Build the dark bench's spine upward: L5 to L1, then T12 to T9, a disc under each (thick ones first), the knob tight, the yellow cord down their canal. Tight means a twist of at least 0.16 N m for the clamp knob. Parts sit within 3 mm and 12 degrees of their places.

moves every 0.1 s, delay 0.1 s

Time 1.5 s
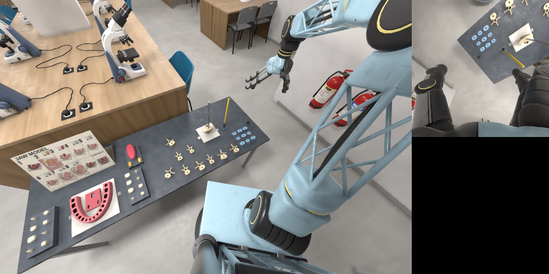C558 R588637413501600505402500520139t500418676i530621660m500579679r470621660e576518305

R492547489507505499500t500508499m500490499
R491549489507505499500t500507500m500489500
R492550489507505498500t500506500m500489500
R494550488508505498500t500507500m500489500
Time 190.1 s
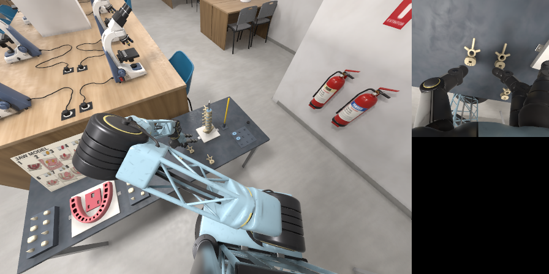C558 R452730364503600501578497563053t500460676i530625657m500537678r470624657e447576285

R494519488500508500500
R496511493500504500500
R498506497
R500501499
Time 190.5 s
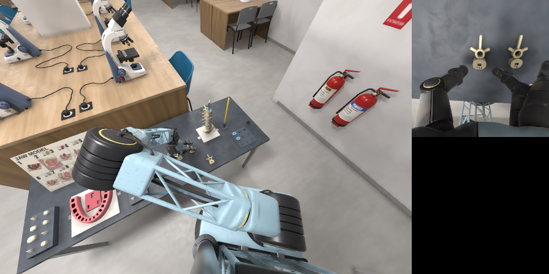C558 R450738359503600502584497554053t500460676i530625657m500537678r470624657e445580283

hold
hold
hold
R501508500
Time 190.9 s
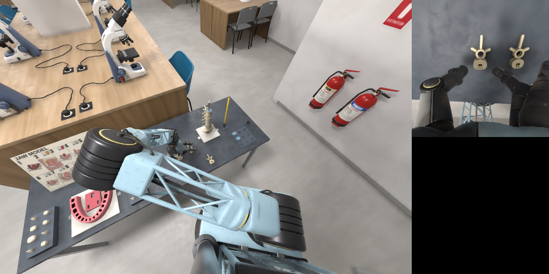C558 R450738359503600502584497554053t500460676i530625657m500537678r470624657e445580283

R502516500
R502521500e496515509
R501520500e496515508
R501515500e497511506
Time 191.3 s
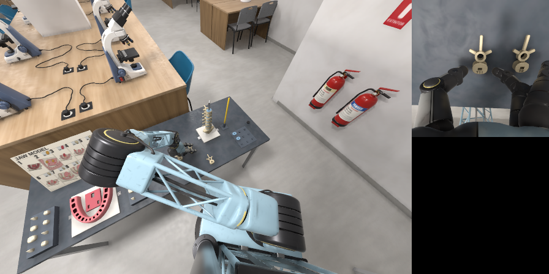C558 R450747359503600501584497554053t500460676i530625657m500537678r470624657e444586287

R500509500e499506504
R500504500e500503502
Re500501501
hold
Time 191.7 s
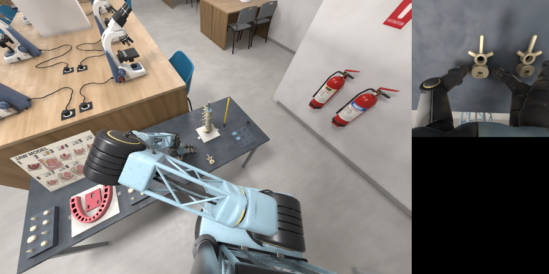C558 R450748359503600502584497554053t500460676i530625657m500537678r470624657e443588287

hold
R501500500
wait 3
R500500499t500503500m500496500
R500500498t500507500m500493500
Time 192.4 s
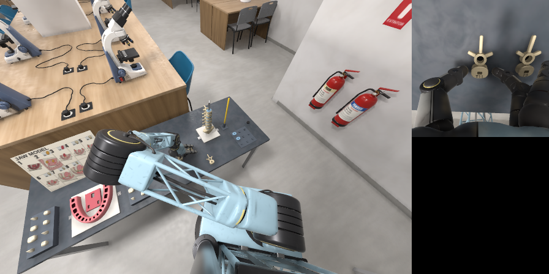C558 R450749359503600502584497554052t500461676i530625657m500536678r470624657e443587288

Rt500510500m500490500
Rt500511500m500489500
Rt500506500m500494500
R500499500t500500499m500498499
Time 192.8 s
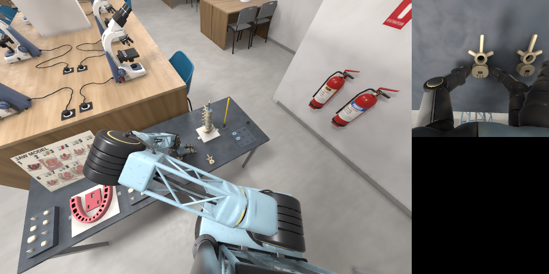C558 R450749359503600502584497554035t500469676i530625657m500528679r470624657e443587287

R500496500t500504499i500497502m500491497r500498502
R501492500t500510497i500493506m500483494r500493506
R501484500t500514496i500493506m500479493
R500477500i500492506r500492506e503485489
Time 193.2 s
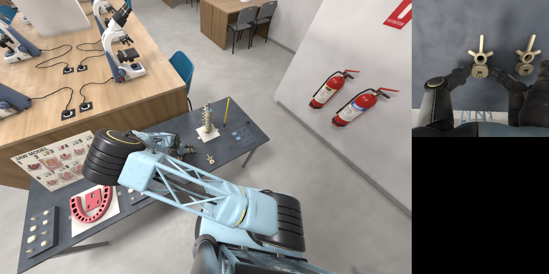C558 R451746359503600502584497554034t500469676i530620660m500526678r470620661e444584286

R500473500t500514496i500492506m500480493r500492506e504483488
R500475499i500492506r500492506e505484490
R500482500i500492505r500492505e504488493
R501489500i500492505r500492505e501494494
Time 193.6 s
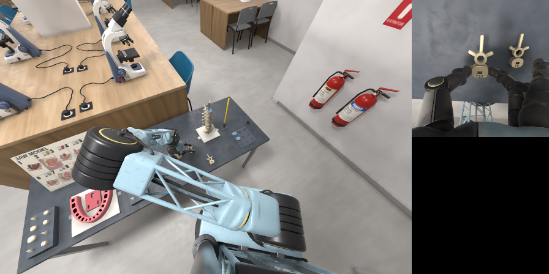C558 R450735359503600502584497554033t500470675i530610669m500526678r470610668e446577282

Ri500492505r500492505
Ri500492505r500492505
R500500499
hold
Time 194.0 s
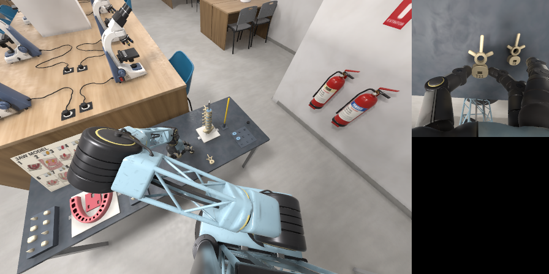C558 R450734358503600502584497554033t500470675i530600674m500526678r470601674e446577281

hold
hold
R506490505
R512479510501501501500
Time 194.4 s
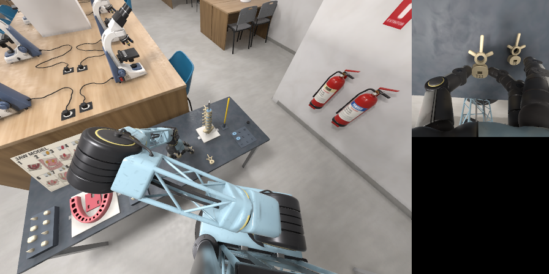C558 R451733358503600502584497554033t500470675i530599675m500526678r470599675e447576281

R518470513
R522466514501502501500e514476503
R525461516501502501500e516474501
R527457518501502501500e518473502
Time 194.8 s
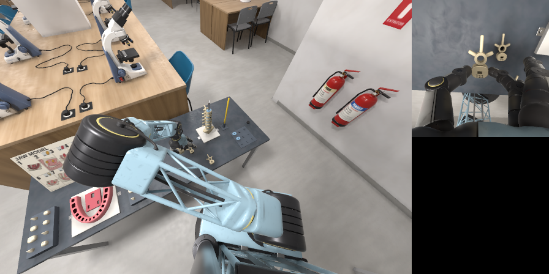C558 R459720364501600503585497552033t500470675i530599675m500526678r470599675e453565283

R527457518501502501500e519474502
R526459518501503501500e518476501
R526459516501503500500
R526458516500503500500
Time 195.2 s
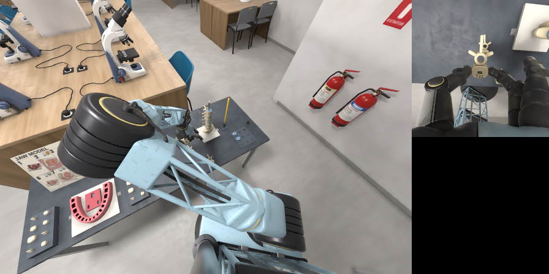C558 R472699373499600505587498549033t500470675i530599675m500526678r470599675e462553283

R526457516500503500500
R526456517501503501500e518480497
R525456518501503501500
R523456520501503500500
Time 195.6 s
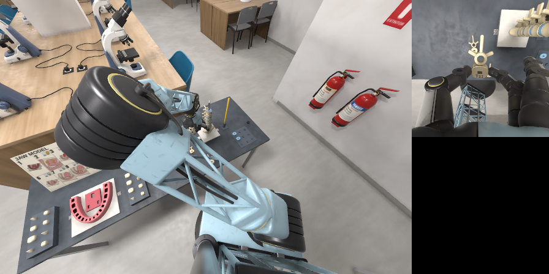C558 R481682379498600507589499545033t500470675i530599675m500526678r470599675e470543283

R523457523501502500500
R522458524500502500500e514489506
R521459527500501500500e511493510
R519461530500500500500e511495513
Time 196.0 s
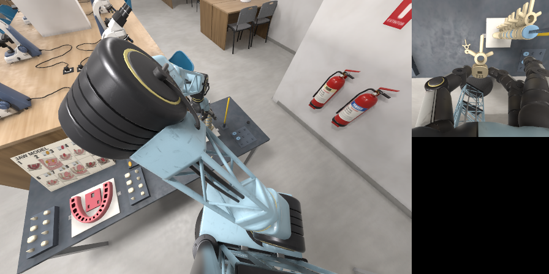C558 R492661391497600508591499542033t500470675i530599675m500526678r470599675e477538285

R518464534500499500500e512498519
R519469539499498500500e511502527
R519481545498497500500e508509538
R518494546498495500500e506516544
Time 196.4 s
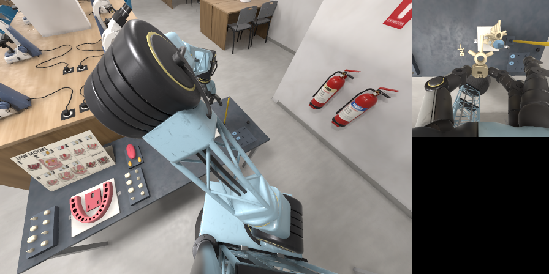C558 R499649405497600507590499544033t500470675i530599675m500526678r470599675e482539297

R516505536498496499500
R512510522499497499500
R507509511
R504505505
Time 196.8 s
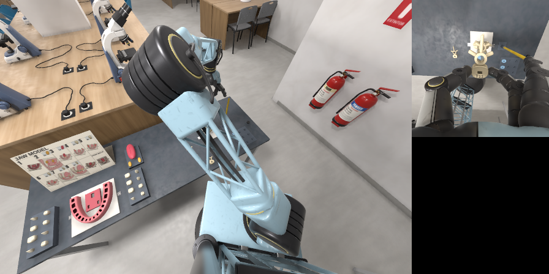C558 R505651419498600503587500549033t500470675i530599675m500526678r470599675e483545310

hold
hold
R500500499
hold
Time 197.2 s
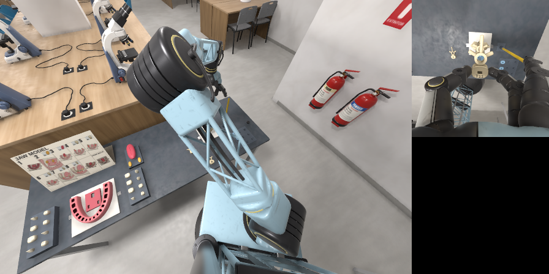C558 R506652419498600504587500549033t500470675i530599675m500526678r470599675e483545310

hold
hold
R500501500500499500500
R500503499501499500500
R500506499
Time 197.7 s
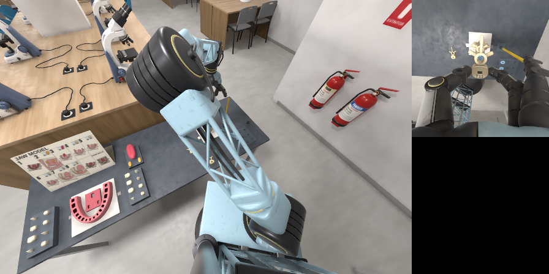C558 R505652419498600504587499550033t500470675i530599675m500526678r470599675e483545310

R500508499
R500509500
R501508500
R501507499
